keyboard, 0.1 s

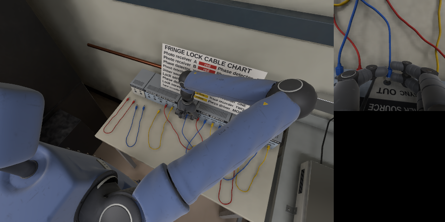R 66 966 573, 1 100 1, -91 1 41, 4, tips 0 -15 158, 15 11 160, -15 14 160. Base. Camera 1001, -6 84 54, 100 7 0

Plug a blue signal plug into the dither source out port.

> d1 w3 x4
